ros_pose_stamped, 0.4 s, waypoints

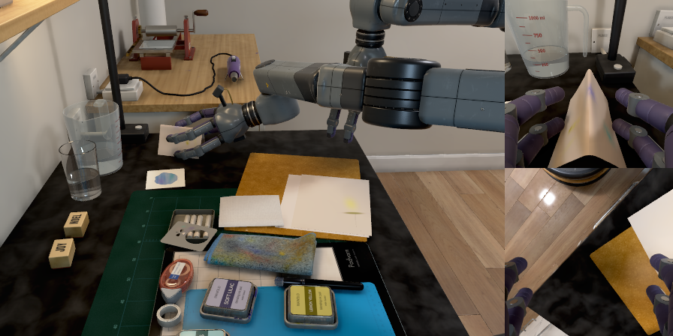R 613 67 851, 0 0 -100, 0 100 0, 151, tips 22 -87 176, 22 87 176, -22 87 176, -22 -87 176. L 969 313 783, 74 56 -37, 60 -80 0, 63, tips 22 42 176, 22 -40 176, -22 -42 176, -22 41 176. Camera 113 980 1267, 60 -65 -47, -74 -68 0
right_pose: {position: {x: 0.6131, y: 0.0673, z: 0.8510}, orientation: {x: 0.000, y: -1.000, z: 0.000, w: 0.000}}
right_gripper: {position: 0.1513}
right_thumb: {thumb_x: 0.0221, thumb_y: -0.0874, thumb_z: 0.1760}
right_index: {index_x: 0.0221, index_y: 0.0872, index_z: 0.1761}
right_middle: {middle_x: -0.0221, middle_y: 0.0872, middle_z: 0.1761}
right_ring: {ring_x: -0.0221, ring_y: -0.0872, ring_z: 0.1761}
left_pose: {position: {x: 0.9694, y: 0.3127, z: 0.7833}, orientation: {x: -0.785, y: -0.263, z: -0.532, w: 0.177}}
left_gripper: {position: 0.0632}
left_thumb: {thumb_x: 0.0221, thumb_y: 0.0422, thumb_z: 0.1761}
left_index: {index_x: 0.0221, index_y: -0.0402, index_z: 0.1758}
left_middle: {middle_x: -0.0221, middle_y: -0.0418, middle_z: 0.1761}
left_ring: {ring_x: -0.0221, ring_y: 0.0415, ring_z: 0.1761}

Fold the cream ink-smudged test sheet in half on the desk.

right_pose: {position: {x: 0.6131, y: 0.0672, z: 0.8513}, orientation: {x: 0.000, y: -1.000, z: 0.000, w: 0.000}}
left_pose: {position: {x: 0.9707, y: 0.3137, z: 0.7849}, orientation: {x: -0.785, y: -0.263, z: -0.532, w: 0.177}}
left_gripper: {position: 0.0582}
left_thumb: {thumb_x: 0.0221, thumb_y: 0.0364, thumb_z: 0.1759}
left_index: {index_x: 0.0221, index_y: -0.0356, index_z: 0.1760}
left_middle: {middle_x: -0.0221, middle_y: -0.0384, middle_z: 0.1759}
left_ring: {ring_x: -0.0221, ring_y: 0.0383, ring_z: 0.1759}
